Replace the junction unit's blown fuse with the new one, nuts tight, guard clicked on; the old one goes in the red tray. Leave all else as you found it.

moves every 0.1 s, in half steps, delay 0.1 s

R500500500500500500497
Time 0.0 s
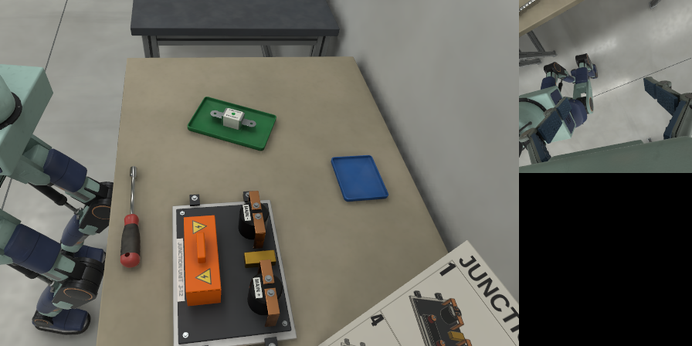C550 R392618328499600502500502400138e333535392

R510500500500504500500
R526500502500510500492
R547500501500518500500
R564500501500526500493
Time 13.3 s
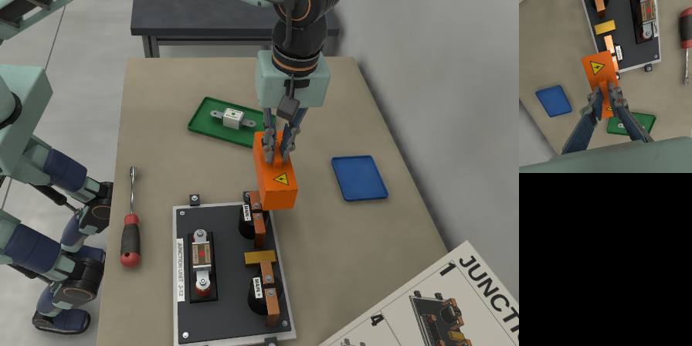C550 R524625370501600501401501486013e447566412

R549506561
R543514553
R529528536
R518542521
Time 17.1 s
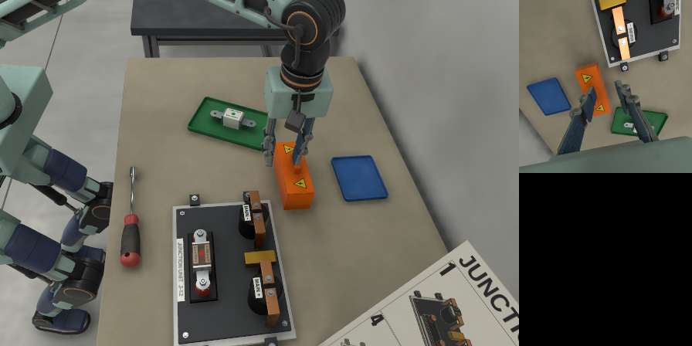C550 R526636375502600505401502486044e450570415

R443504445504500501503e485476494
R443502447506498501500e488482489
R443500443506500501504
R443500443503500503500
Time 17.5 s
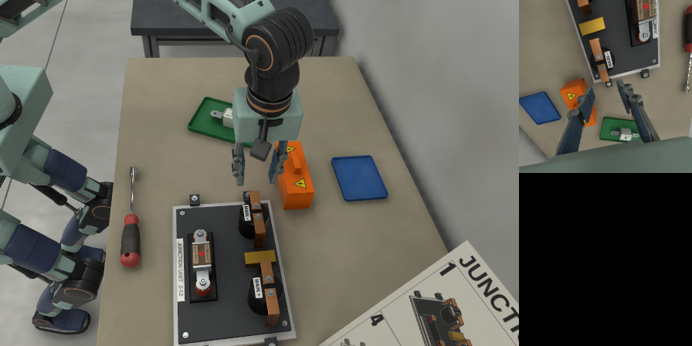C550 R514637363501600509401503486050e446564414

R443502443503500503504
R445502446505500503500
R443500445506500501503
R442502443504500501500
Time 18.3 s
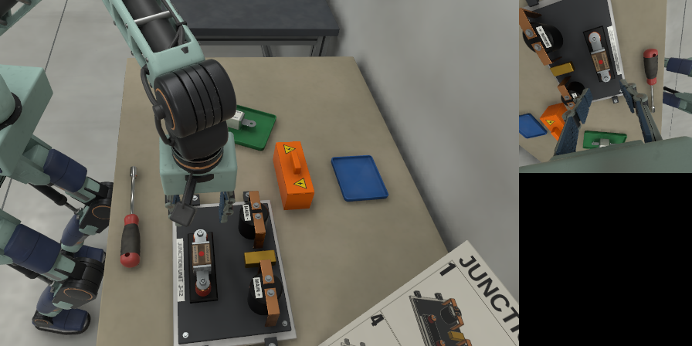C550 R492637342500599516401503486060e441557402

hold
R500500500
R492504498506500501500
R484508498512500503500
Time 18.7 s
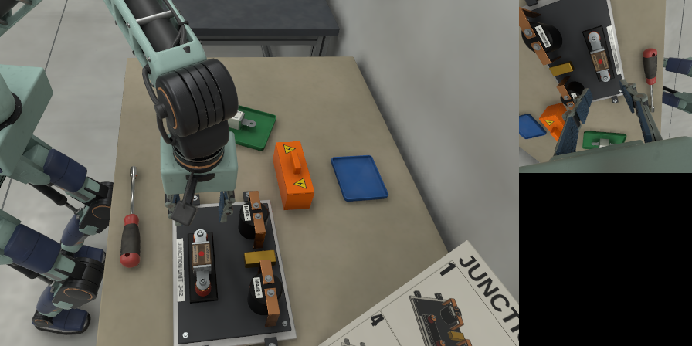C550 R492637342500599516401502486060e441557402

R474512496520498503500e507512469
R467512498524498504500
R464514496526500504500
R464516498528500504500
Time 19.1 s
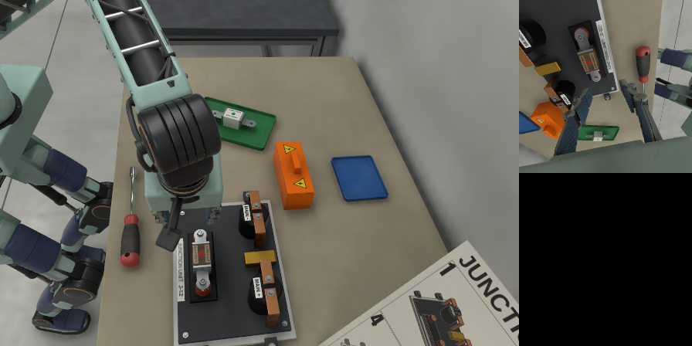C550 R486640341497595531401501485060e442559396

R464516496528500504500
R464516496528500504500
R462516497528500504500
R464516498526498504500
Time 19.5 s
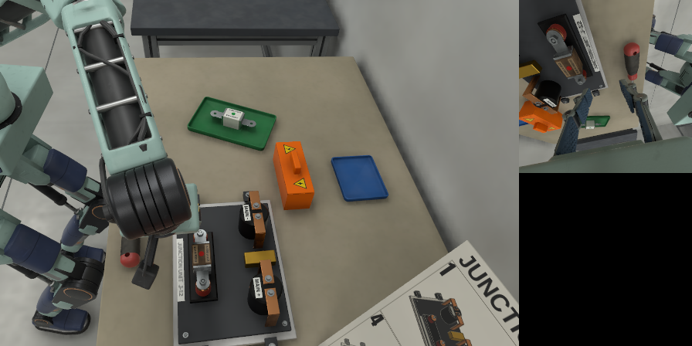C550 R478643341494586550401501486060e443563384

R464514496526498504500e487518441
R464514496528500504500e481516434
R462514495528500504500e480518438
R464514498526500504500e481520440
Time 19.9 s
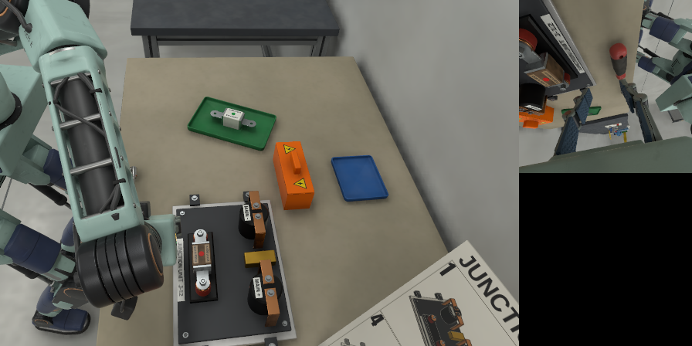C550 R469647340490572568401501485060e439569368

R464514496526500504500e481526442
R465514494526498504500e478528444
R470514495522498503500e480524452
R478510497516500504500e482516465
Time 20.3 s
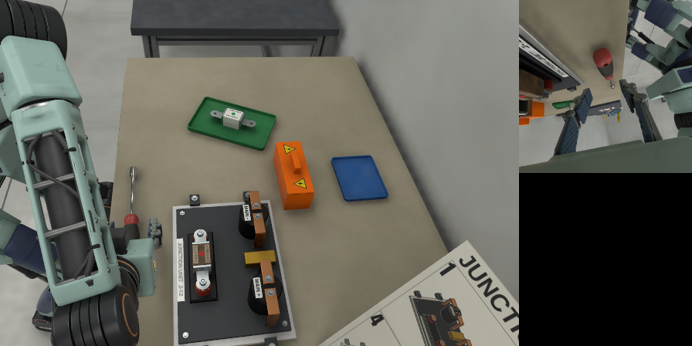C550 R462650339488560579401501484060e436573359

Re488506481
R498500501502500500500
hold
R500500500
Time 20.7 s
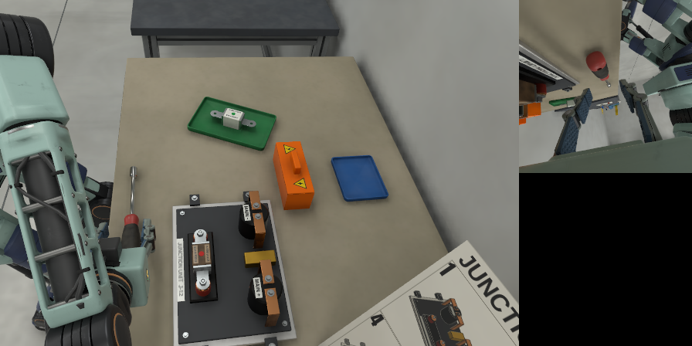C550 R460651339487556582401501484060e434575354

R500502498500500500497
R500508500
R500514500500500500494e496504493
R500524500e489504485
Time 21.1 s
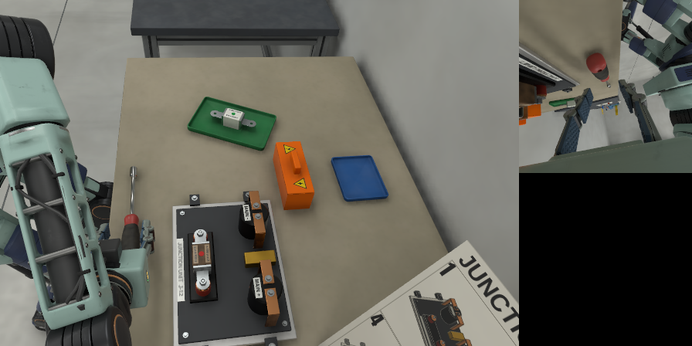C550 R460652339487555582401501484055e434575354

R500530500500500500495e488506483
R500532500
R500532500498500500497
R500528500
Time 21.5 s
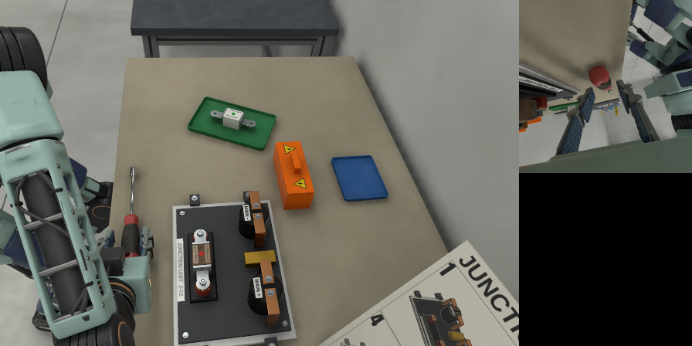C550 R460658339487555582401500484047e432577350

R500520500
hold
hold
hold
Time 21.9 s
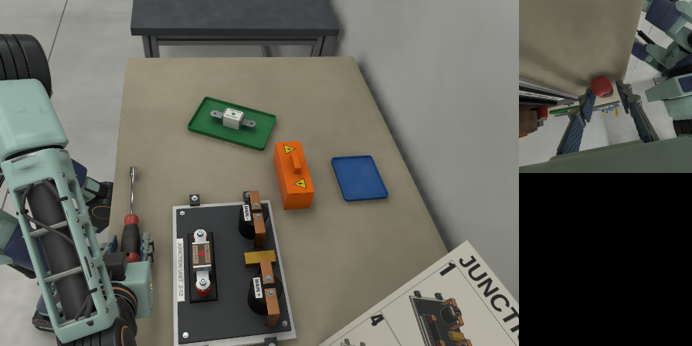C550 R460662339487556582401501484046e433579350

R500500500500500500460
R500500500500500500460
R500500500500500500460
R500500500500500500467
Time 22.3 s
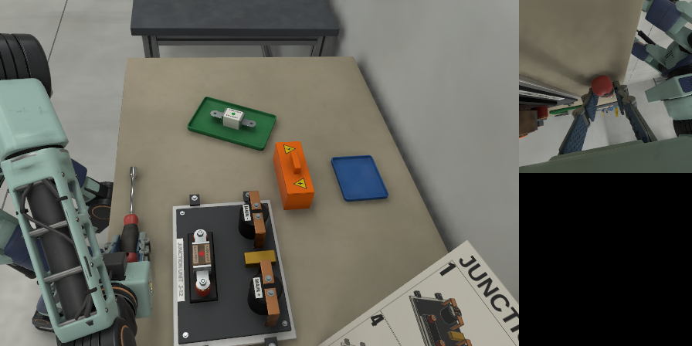C550 R460662339487556582401501484033e433579350

hold
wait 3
R500490498
R502480499498500500500
R502466499496500499500
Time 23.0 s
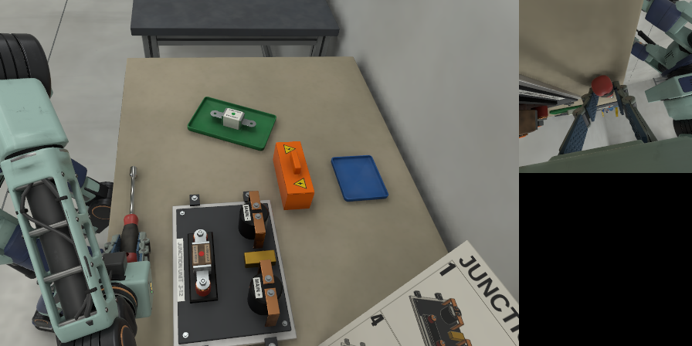C550 R460660339487556582401501484033e432578350

R502458499494500499500
R503454497494500499500
R502456499496500501500
R502464499496500501500
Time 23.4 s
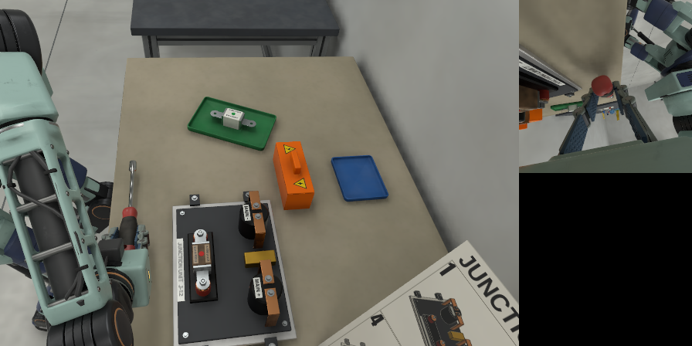C550 R461653338488560579401501484033e431572353

R502474499
R502486499
hold
hold
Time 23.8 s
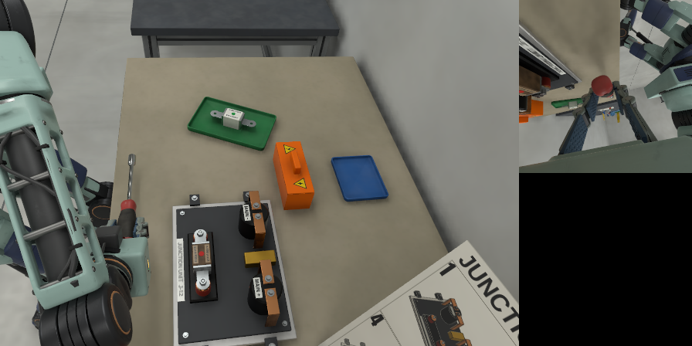C550 R461647338488562578401500484033e430569355

hold
R510474492486502497500
R520446484474502496500
R522432485468500497500
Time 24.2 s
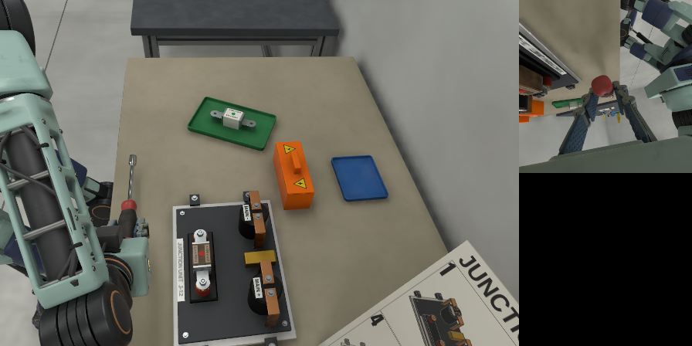C550 R462645337489564576401501485033e429567356

R524440487470500497500
R524444487470500495500
R523440491470502495500
R522440495470502495500
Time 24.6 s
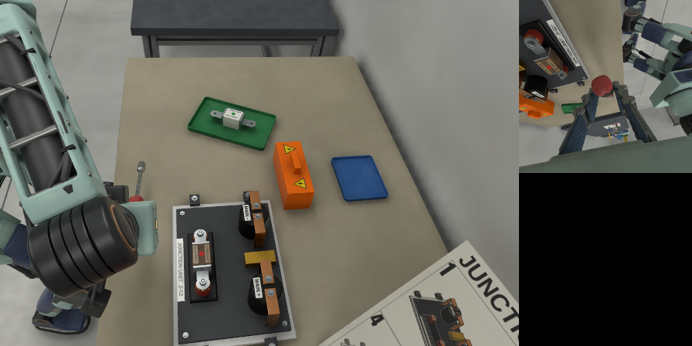C550 R467631334492581558401500485033e426556366

R521446497470500495500
R523448499470500495500
R522448503470502497500
R519450505470502497500
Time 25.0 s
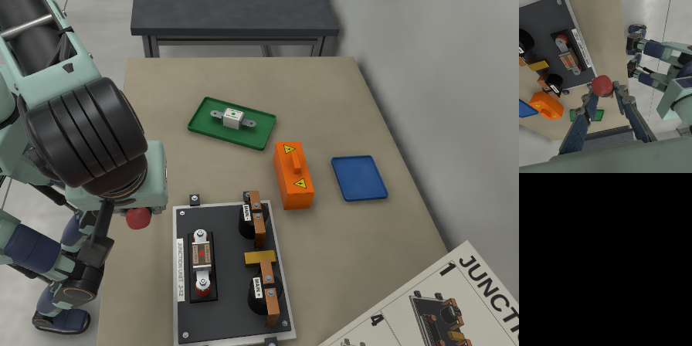C550 R473618333496594535401501486033e421544379

R519452505470500495500
R521454507470500495500
R520458511470502495500
R522460513470502497500
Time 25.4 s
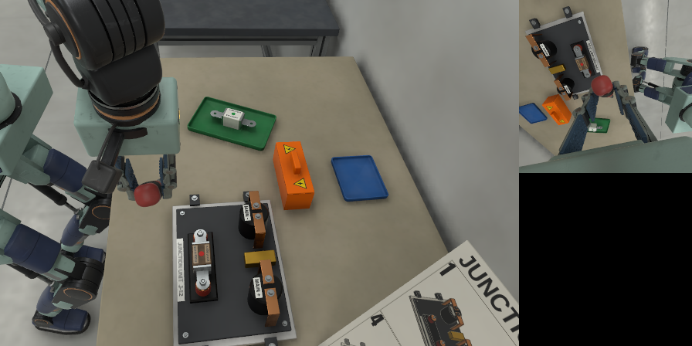C550 R477609334499599516401501487033e417539387

R519462515470500497500
R521466515470500495500
R520468519470502495500
R520472519470502497500
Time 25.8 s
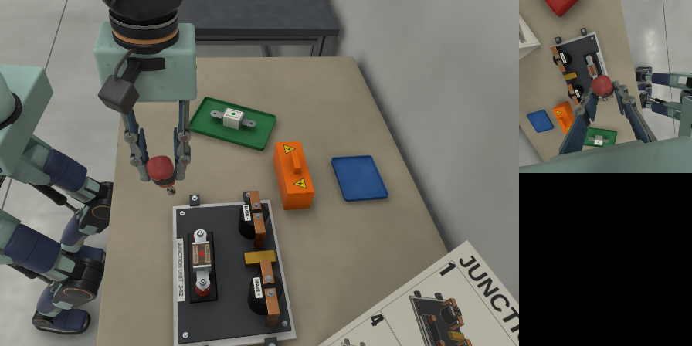C550 R482600338503599489401501488033e409533399

R520476519470500497500
R520480521470500495500
R518488521472502496500
R517498516478502497500
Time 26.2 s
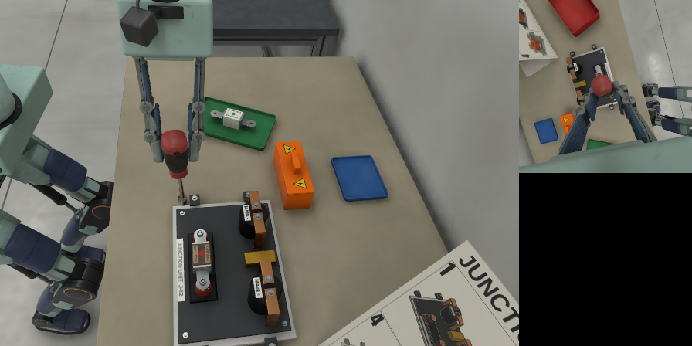C550 R486595341505595469401501488033e405531405

R517510508484500498500
R513516505488500497500
R511520507488500497500
R511522507488500499500
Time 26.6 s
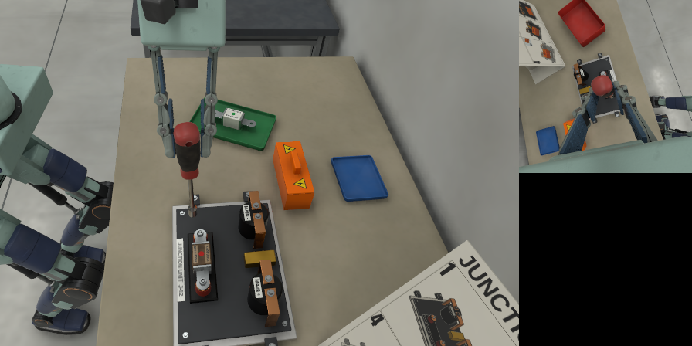C550 R489597344507589455401502489033e404530409

R511520507490500500500
R507512504494500499500
hold
hold
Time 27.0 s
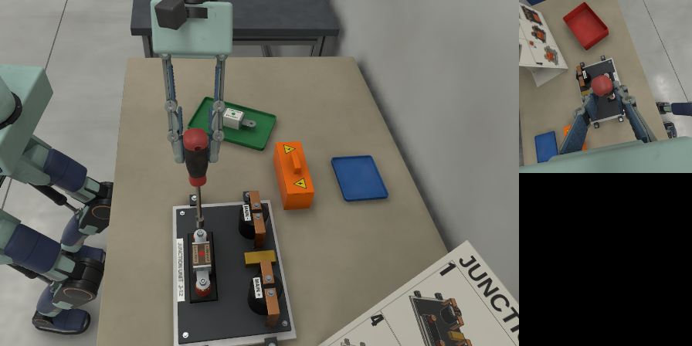C550 R491601345508586449401502489033e404531411

R498500500500500500500
hold
R500500500
R500506500500498500500
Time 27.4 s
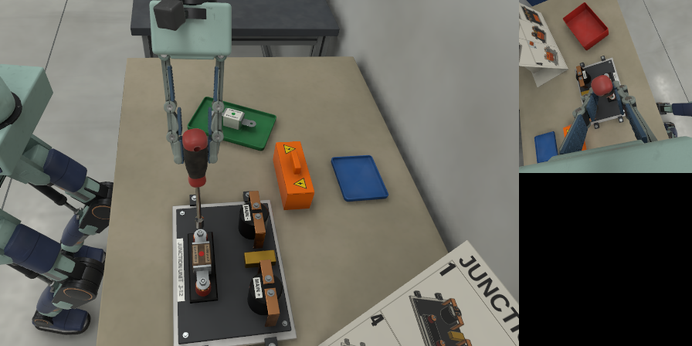C550 R491601345508586449401502489033e404531411

R500514498500496500500
R500518498498496500500
R498518500500496500500
R498510500
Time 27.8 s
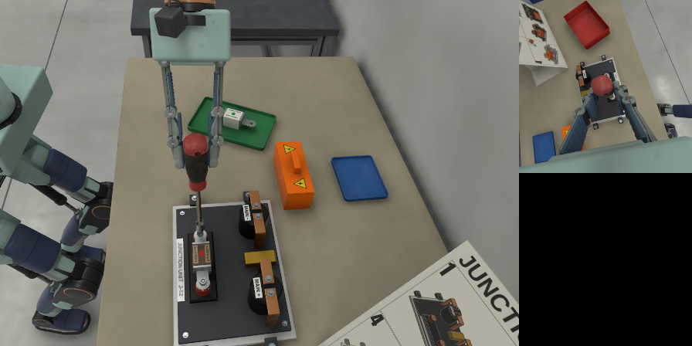C550 R491603345509585449401502487033e404531411

R498502500
R500500500
hold
hold
R502500500
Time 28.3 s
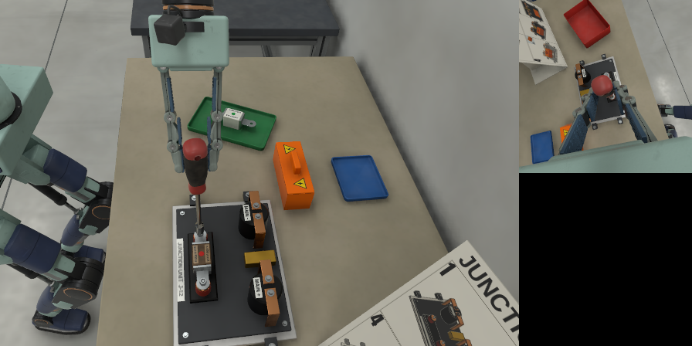C550 R491605345509586449401502485033e404531411

R502502500
hold
R500504500
R500504502
